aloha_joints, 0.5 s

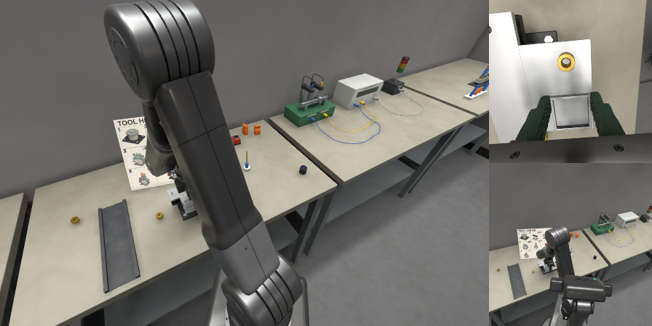R joints -50 34 107 0 38 -76, 358 255 115, 0 0 -100, -80 -60 0, 46. Torso joints 539. Base. Camera -87 14 736, 72 10 -68, 14 -99 0
[-0.876, 0.599, 1.876, -0.006, 0.665, -1.334, 0.42, 0.539, 0.000, 0.000, 0.000]

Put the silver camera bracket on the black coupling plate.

[-0.877, 0.619, 1.884, -0.011, 0.632, -1.329, 0.33, 0.539, 0.000, 0.000, 0.000]
